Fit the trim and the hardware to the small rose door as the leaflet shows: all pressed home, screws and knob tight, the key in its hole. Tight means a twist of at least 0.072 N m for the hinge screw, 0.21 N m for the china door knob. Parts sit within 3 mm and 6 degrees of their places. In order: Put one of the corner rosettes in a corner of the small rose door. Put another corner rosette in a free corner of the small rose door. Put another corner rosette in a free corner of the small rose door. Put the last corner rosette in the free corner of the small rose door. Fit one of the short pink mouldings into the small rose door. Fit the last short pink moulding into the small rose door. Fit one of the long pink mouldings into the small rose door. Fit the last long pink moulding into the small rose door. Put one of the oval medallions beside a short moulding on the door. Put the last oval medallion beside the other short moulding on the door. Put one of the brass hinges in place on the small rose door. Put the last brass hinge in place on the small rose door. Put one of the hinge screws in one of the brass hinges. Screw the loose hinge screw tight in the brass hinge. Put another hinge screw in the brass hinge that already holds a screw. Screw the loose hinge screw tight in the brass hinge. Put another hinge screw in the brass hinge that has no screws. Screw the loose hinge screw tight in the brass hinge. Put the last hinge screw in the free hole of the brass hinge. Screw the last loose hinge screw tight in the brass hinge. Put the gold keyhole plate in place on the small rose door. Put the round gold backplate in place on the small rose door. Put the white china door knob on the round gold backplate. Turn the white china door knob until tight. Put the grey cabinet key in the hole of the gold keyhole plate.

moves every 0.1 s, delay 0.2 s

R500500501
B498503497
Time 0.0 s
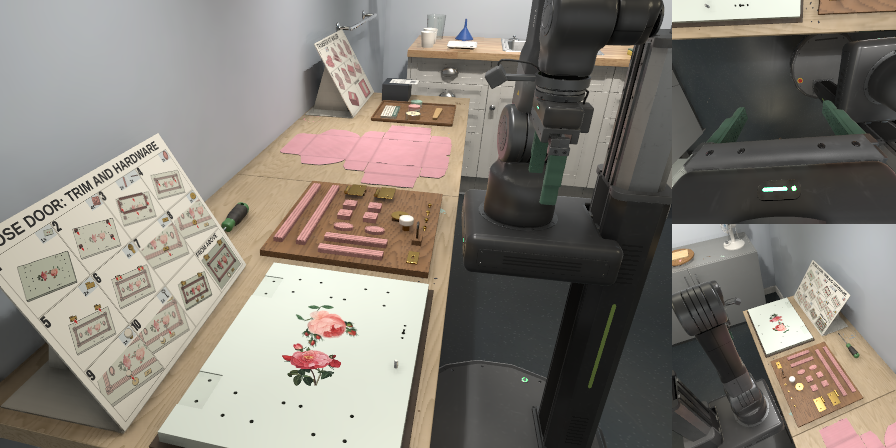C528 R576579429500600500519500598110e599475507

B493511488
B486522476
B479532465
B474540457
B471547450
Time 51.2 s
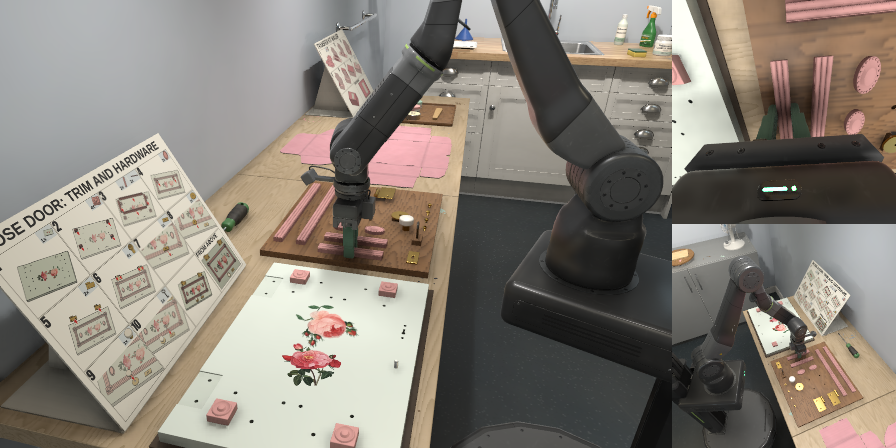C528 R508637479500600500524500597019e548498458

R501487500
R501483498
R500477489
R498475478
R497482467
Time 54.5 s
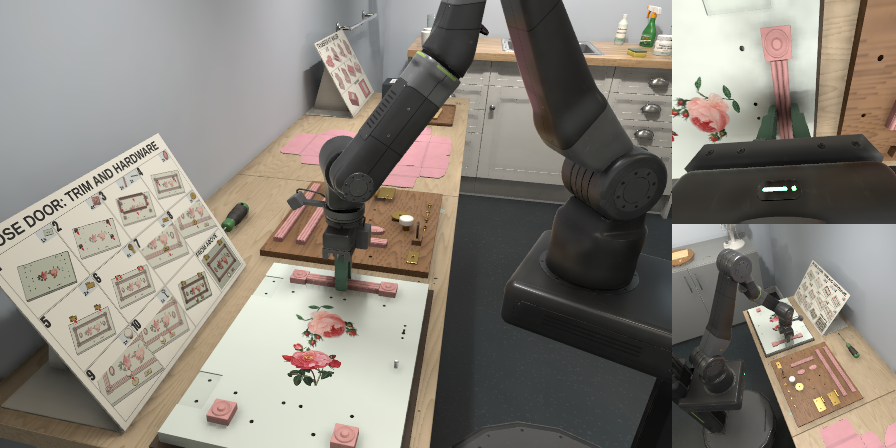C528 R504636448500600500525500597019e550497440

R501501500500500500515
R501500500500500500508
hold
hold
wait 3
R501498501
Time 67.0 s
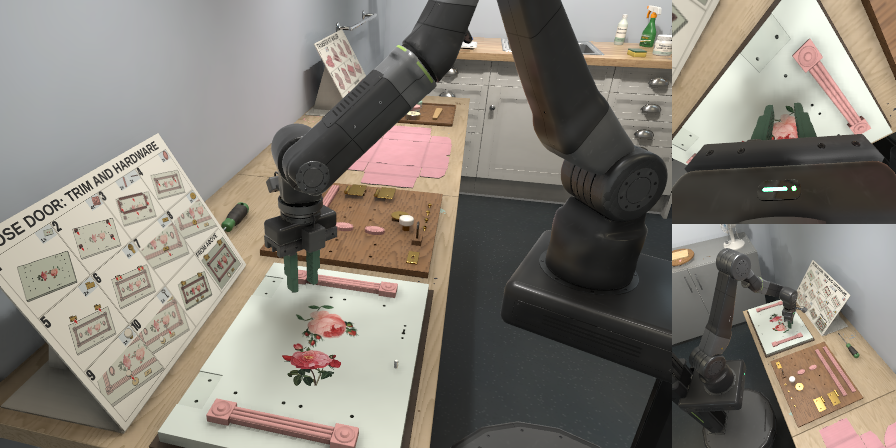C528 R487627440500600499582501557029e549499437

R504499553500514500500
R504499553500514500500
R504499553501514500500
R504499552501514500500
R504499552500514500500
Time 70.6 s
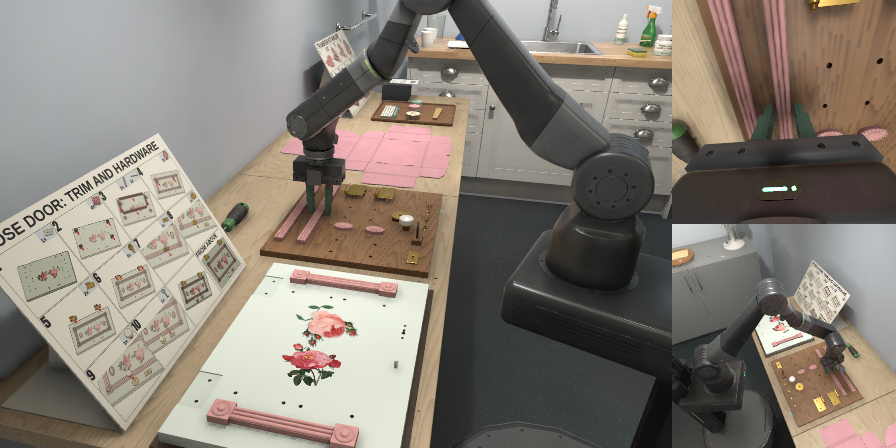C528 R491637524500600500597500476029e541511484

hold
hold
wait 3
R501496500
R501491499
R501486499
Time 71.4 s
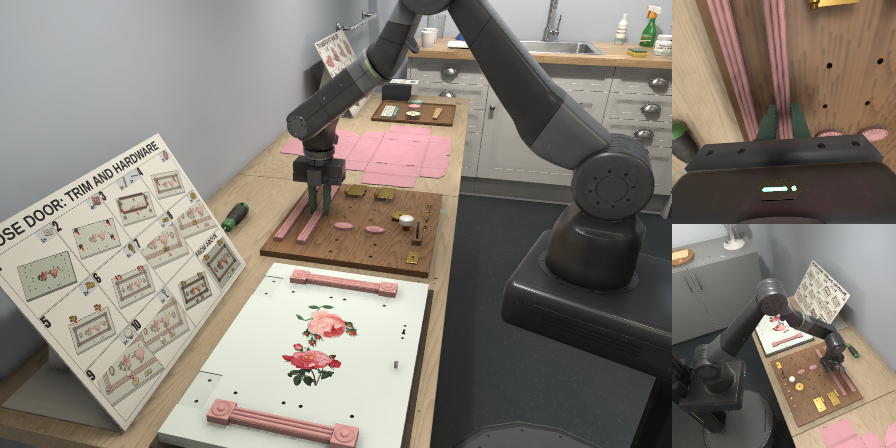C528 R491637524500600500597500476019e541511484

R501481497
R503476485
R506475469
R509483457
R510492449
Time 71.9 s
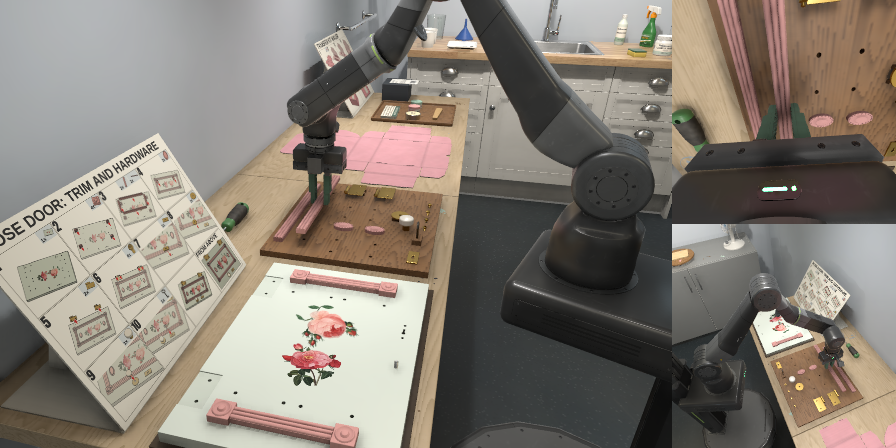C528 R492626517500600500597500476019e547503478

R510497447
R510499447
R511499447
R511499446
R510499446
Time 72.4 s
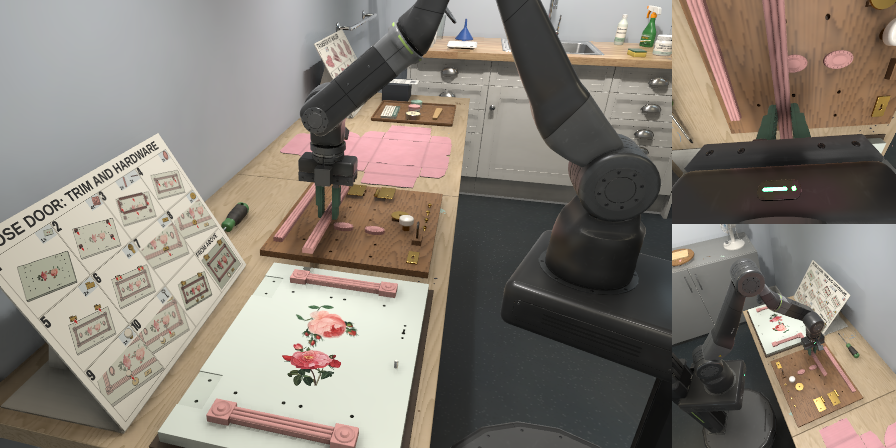C528 R497624488500600501597500476019e552495462

R510499447
R511499448
R511499447
R510499447
R511500447
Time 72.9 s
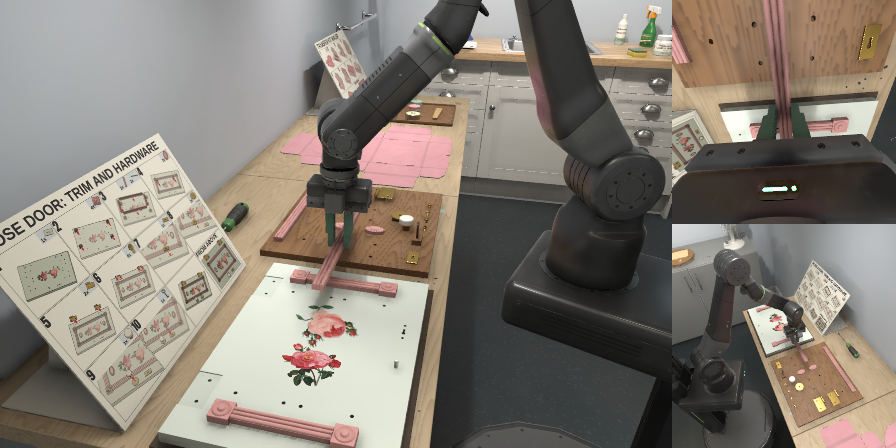C528 R503624459500600501597500476019e557491447

R511499447
R510499447
R510499447
R510500447499501500500
R510501448
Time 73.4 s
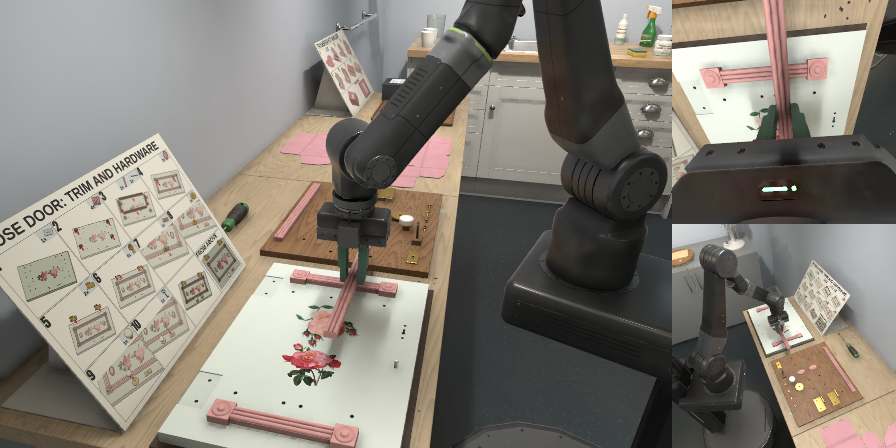C528 R509624429500600501597500476019e563490432

R509504450
R507508458
R506512468
R503511482
R501507494
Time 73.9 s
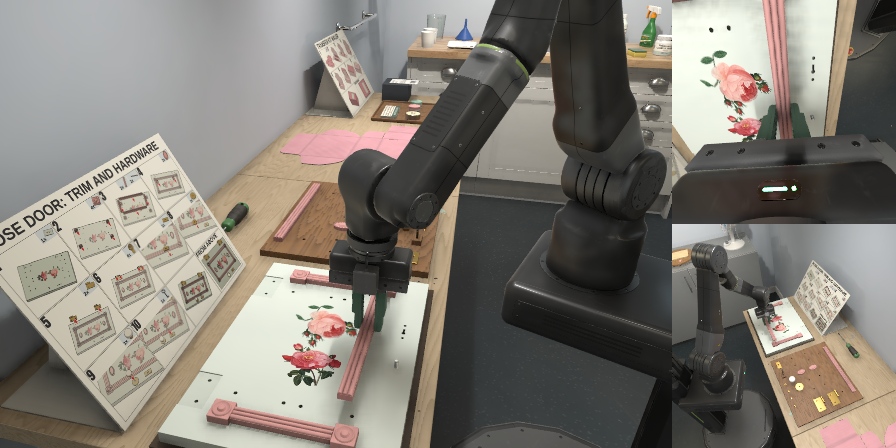C528 R513628404500600501597500475019e564493418

R500503500
hold
hold
R501499501
hold
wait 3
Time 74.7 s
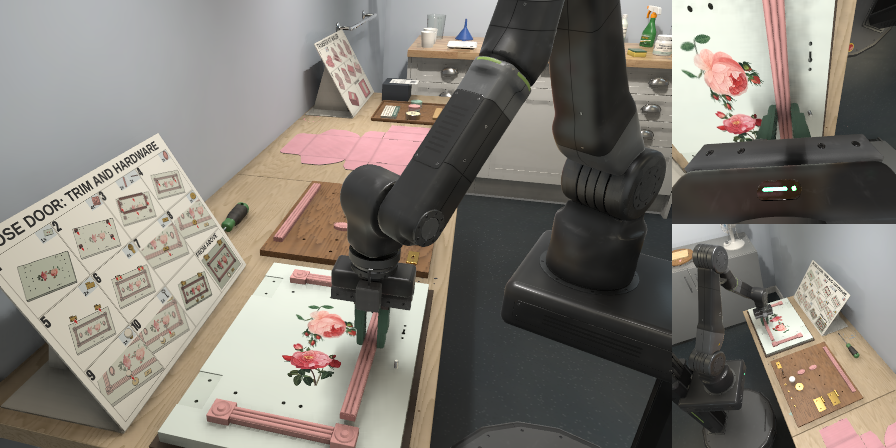C528 R514630402500600500597500475019e563495417

hold
hold
hold
R500500502
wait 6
R501500501
R502502501501499500500
R502503501
R501502501501500500500
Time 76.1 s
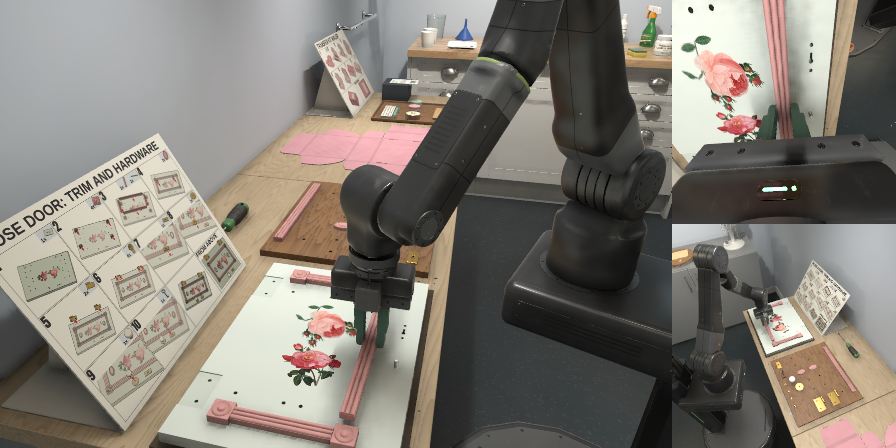C528 R514631403500600501597500476019e563495416

R500501500
R500501499
R500502500
R500503500499500501500
R501504501
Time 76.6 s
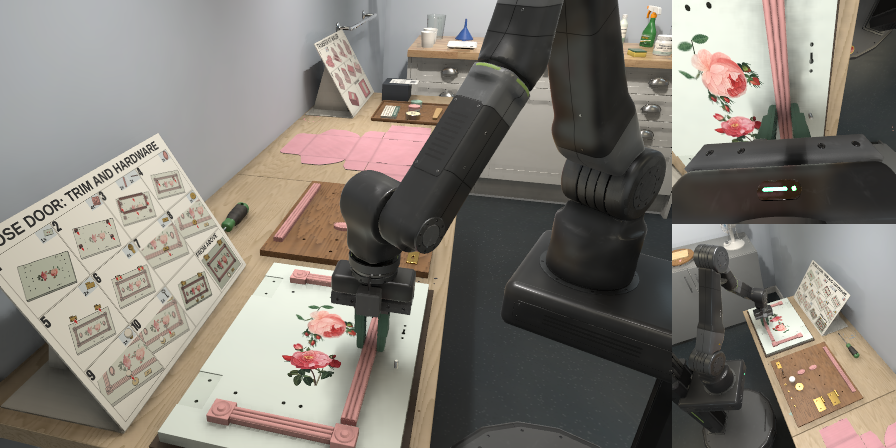C528 R514632402500600501597500476019e562496415

R501505501499500500500
R501507501
R501508501
hold
R501503501
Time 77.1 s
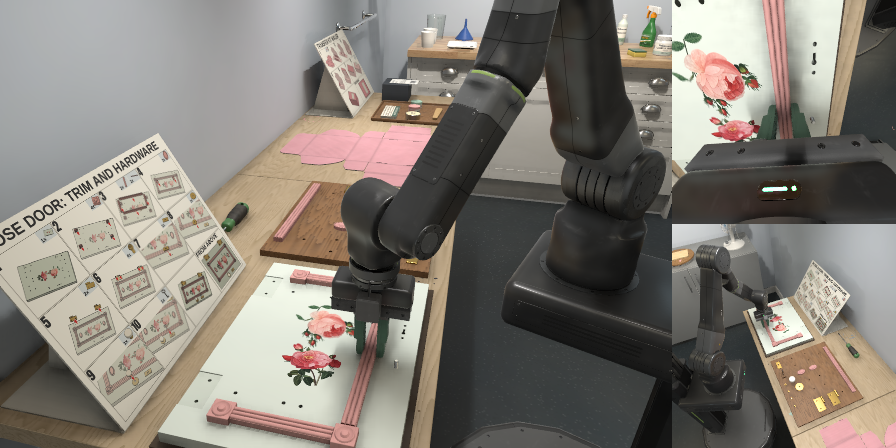C528 R514635403500600500597500476019e560497414

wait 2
R501501501500500500515
R501500501500500500508
hold
R501499500
hold
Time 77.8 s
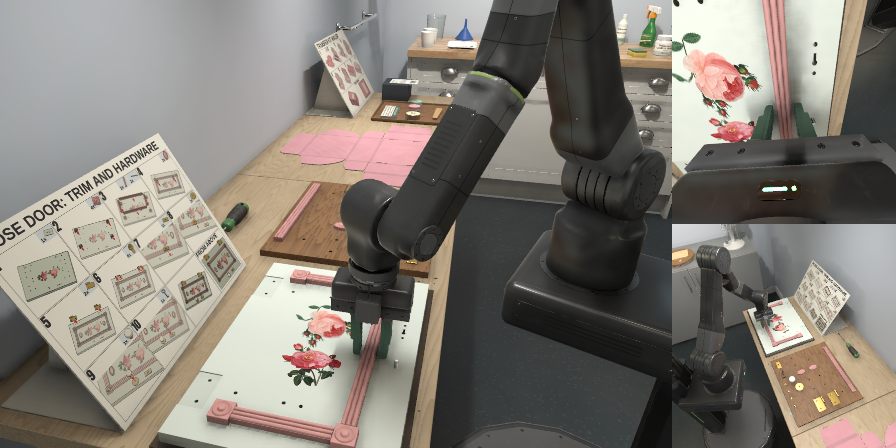C528 R514636403500600500597500476034e560498414

hold
hold
R501498501
R501492501
R500484504
R496481517
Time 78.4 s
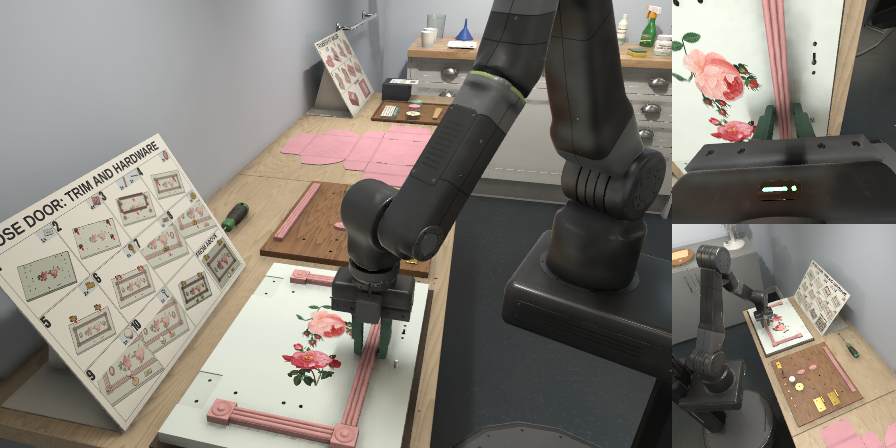C528 R514635403500600500597500476027e561497415

R492482531500500500505
R489488542
R488495548
R487498550
R487499551500500500497
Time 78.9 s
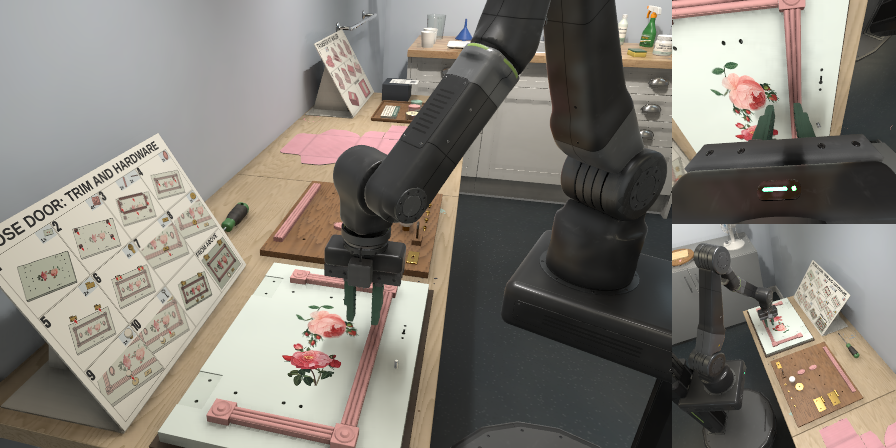C528 R510627417500600500597500476031e562492427

R487500550
R487500550
R487499550501500501507
R488499550
R488500550
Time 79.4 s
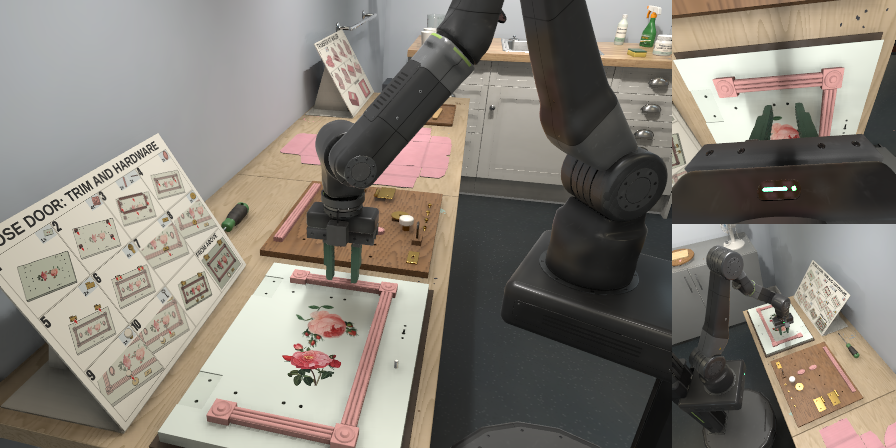C528 R502627445500600499597500476029e555493441

R488500550
R487499550
R488499549
R488500549
R488499550
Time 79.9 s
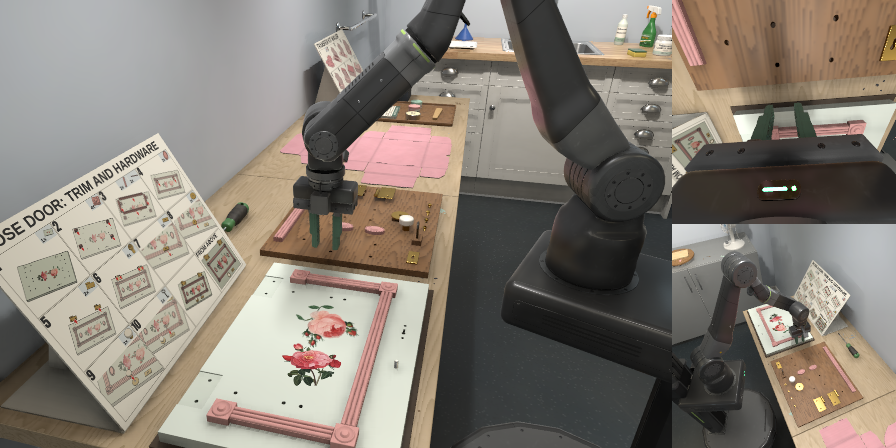C528 R494627473500600500597500476029e550497456

R488499550
R488499549
R488500549
R488500549
R487501549
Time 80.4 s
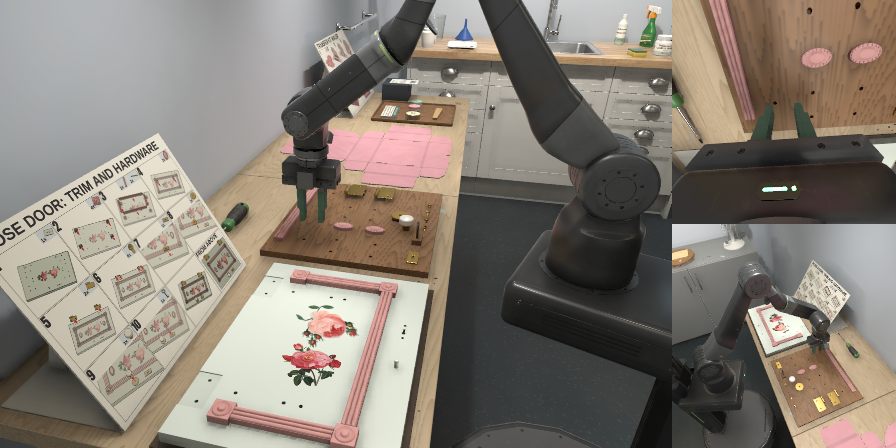C528 R486627501500600500597500476029e544504471

R488504547
R491509539
R493512529
R496510515
R500507505
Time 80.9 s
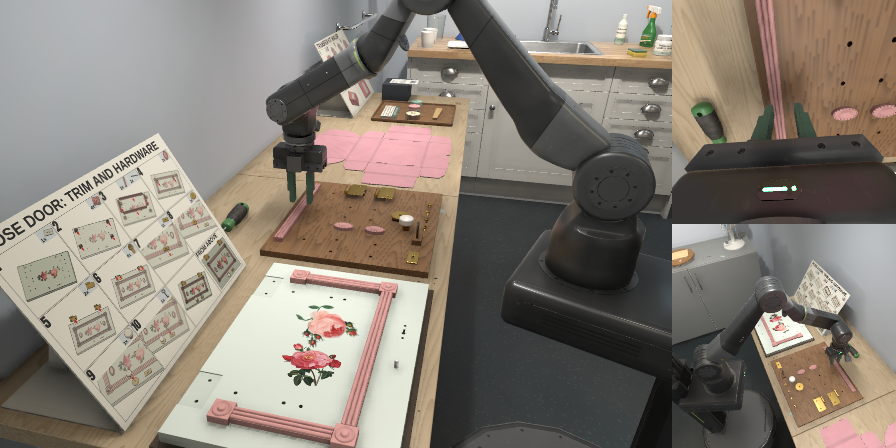C528 R480630525500600500597500476029e538514484

hold
R501500500
hold
hold
hold
hold
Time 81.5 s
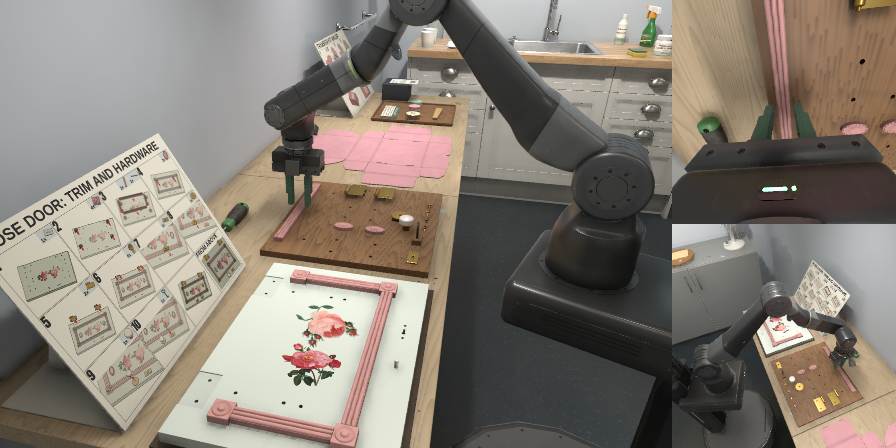C528 R479633528500600500597500476029e537515485

R501499499
hold
R501499499
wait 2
R501505500
R501510500
R501510500
R501507499
R501503499
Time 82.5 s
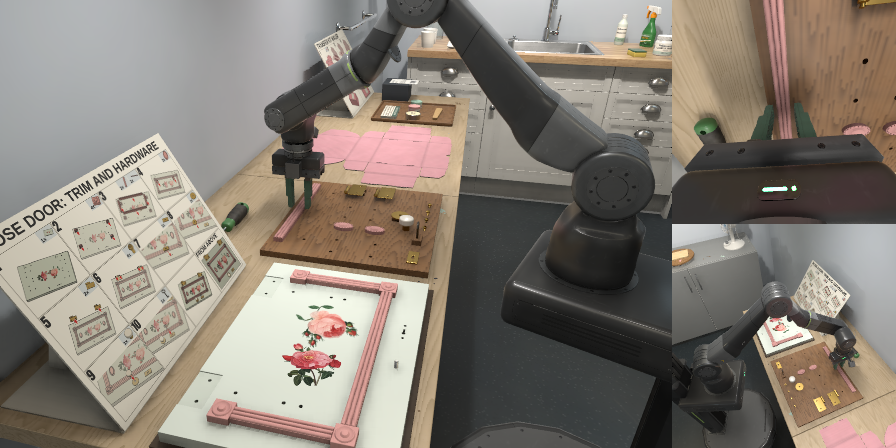C528 R479636528500600500597500476029e536517485

hold
R501499500500500500471
hold
hold
hold
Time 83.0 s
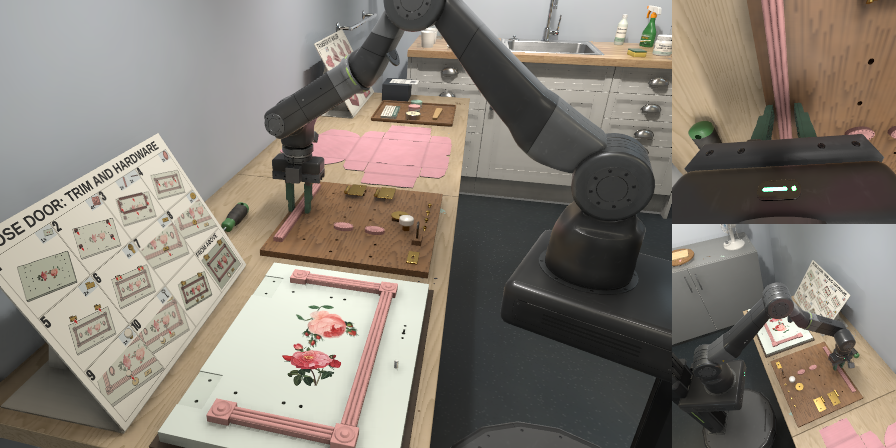C528 R479637527500600500597500476027e535518485

hold
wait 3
R501496500
R501491500
R501486499
R501482497
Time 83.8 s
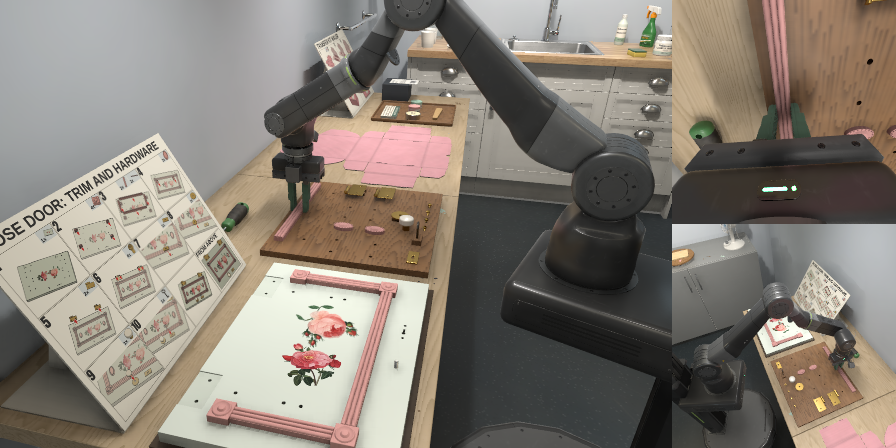C528 R479635527500600500597500476019e536517485

R501477486
R500475473
R499483460
R498492452
R498497449
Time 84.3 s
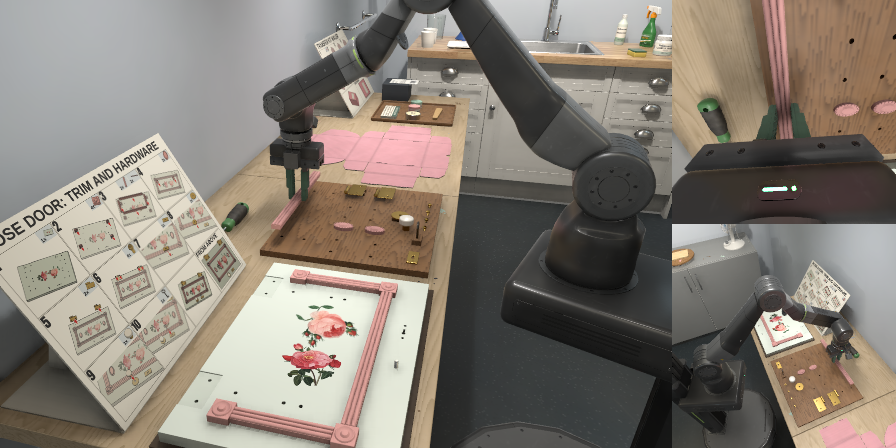C528 R479625516500600500597500476019e541509477

R498498450
R498499450
R498499450
R499499449
R499499449
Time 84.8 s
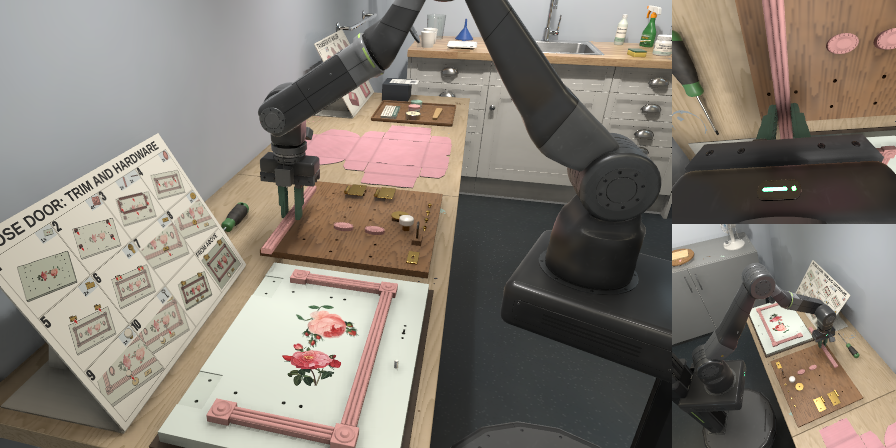C528 R477624488500600501597500476019e542504462

R499499450
R498499450
R498499450
R499499450
R499499450
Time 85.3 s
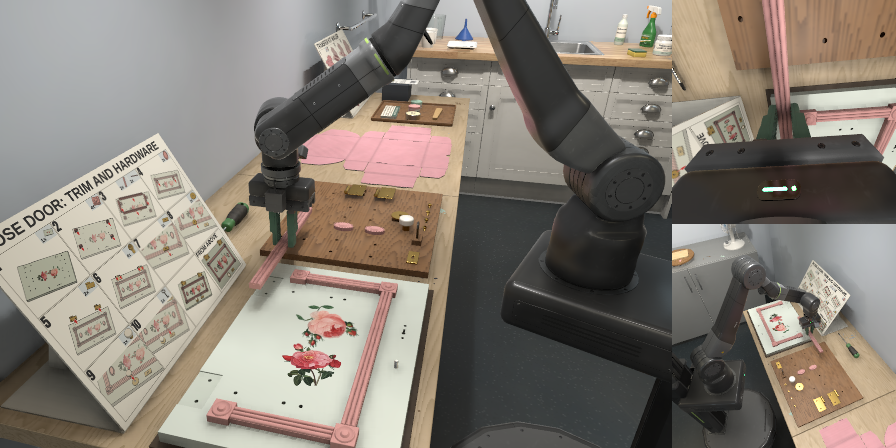C528 R476624460500600501597500476019e543502447

R499499450
R499499451
R499499451
R498501450
R498504452
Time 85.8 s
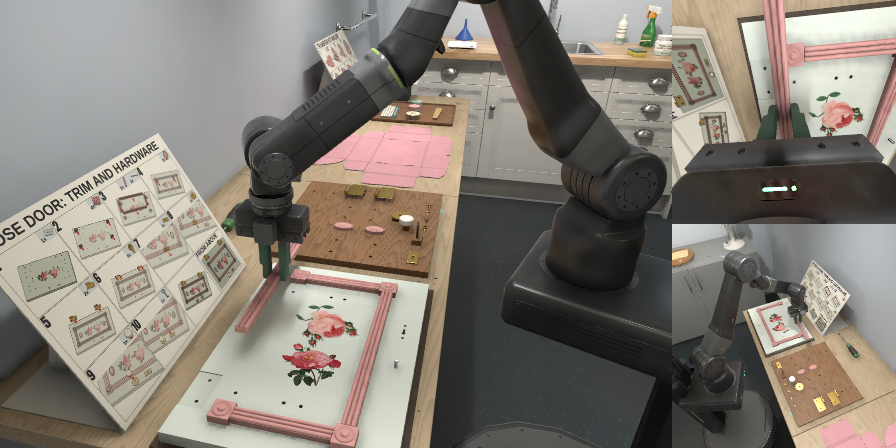C528 R475624432500600501597500476019e544503433

R499509461
R500511471499500500500
R500510484
R501506494
R501503500
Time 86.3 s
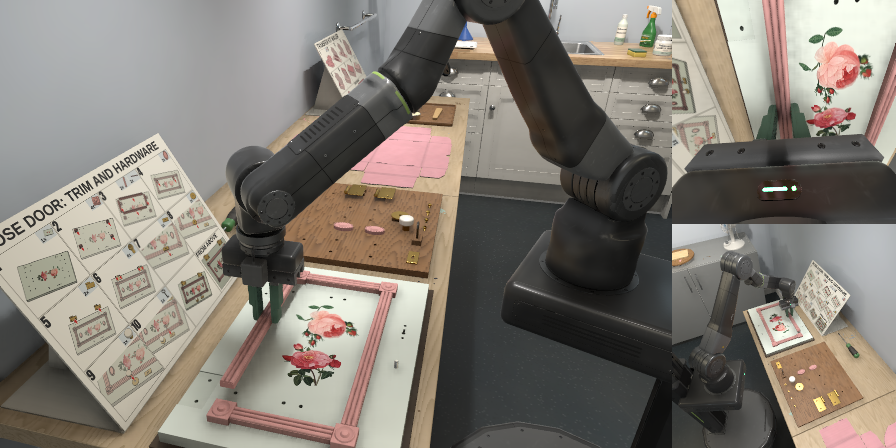C528 R474629413500600500597500476019e542508422

hold
R501499501
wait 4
R502499501
hold
hold
hold
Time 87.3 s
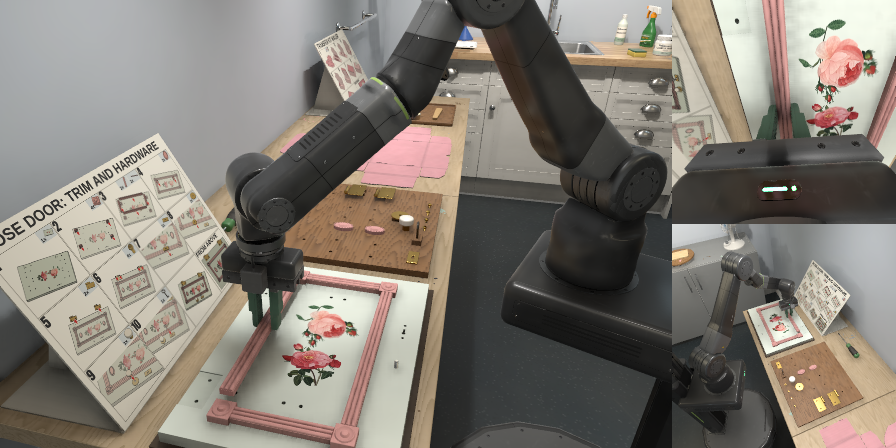C528 R474630413500600500597500476019e542509422

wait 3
R501500501501500500500
R500502501
R500503501501500500500
R501502501
R501500500
R501500499
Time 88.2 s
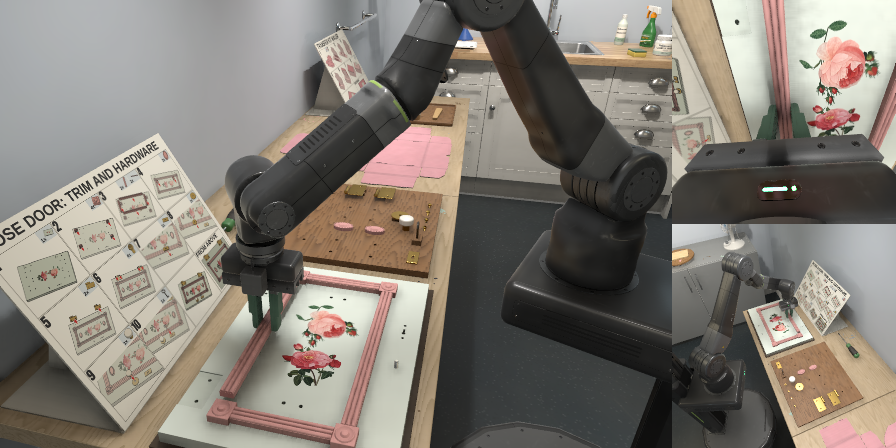C528 R474632413500600501597500476019e541510422

R501501499
R501502500
R501504500499500501500
R501505501
R501507501
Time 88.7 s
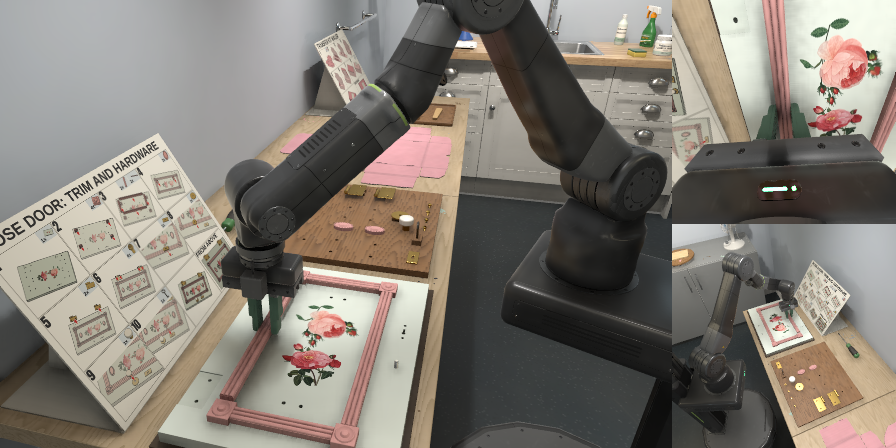C528 R474633412500600501597500476019e540510422

R501507500
R501504500
hold
hold
R501501500500500500514
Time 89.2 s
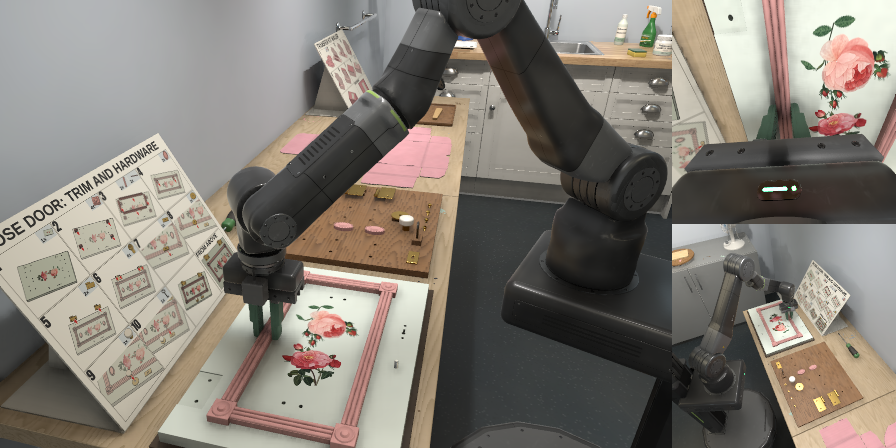C528 R474635413500600500597500476019e539512421

R501500500500500500508
R501499500
hold
hold
R502498501
R501492501500498500500
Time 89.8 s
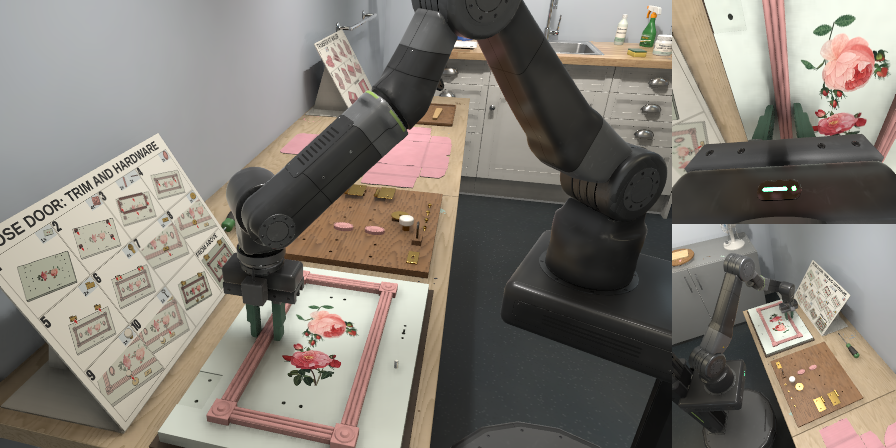C528 R474635412500600500597500476027e539511421

R501486503500495500500
R505482512500490501500
R509481523500486500508
R512486533500484500500
R514493539500483500500
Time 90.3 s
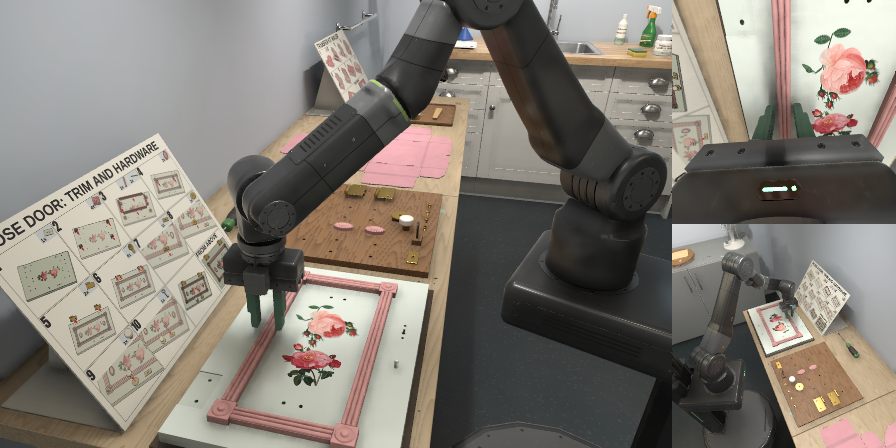C528 R475629416499600500599501487027e543506425

R515497542500482500500
R515499542500482500500
R515499541500482500500
R515499541500482500500
R515499541501482500500
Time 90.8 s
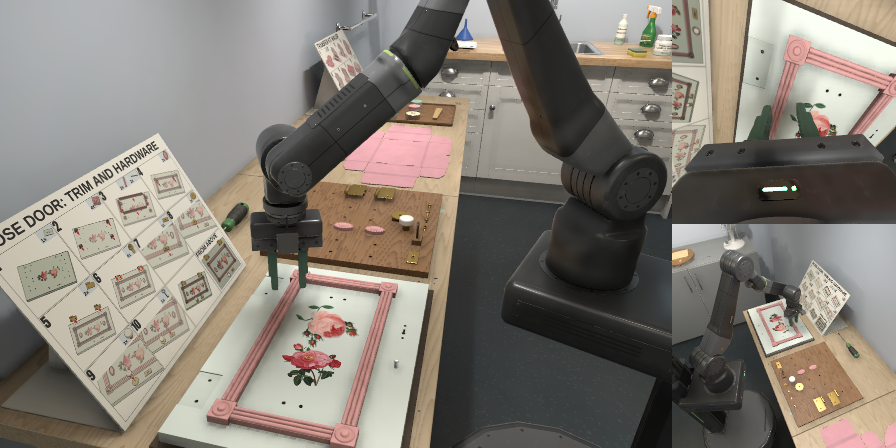C528 R482627438499600500598501521035e547500437

R515500541501482500500
R515499541500482500500
R515499542500482500500
R515499542501482500500
R515500541501482499500
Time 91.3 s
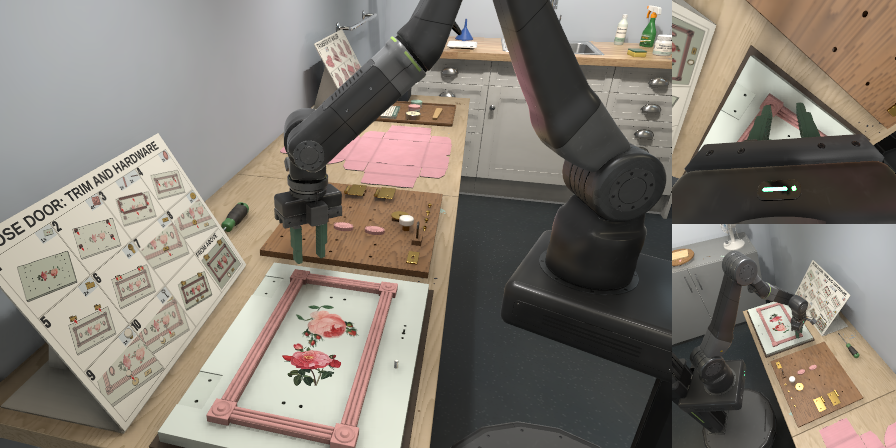C528 R490627461499600499585501553035e549497450

R515499541500482500500
R515499542500483500500
R516499542501483500500
R515500541501482500500
R515502540500482500500
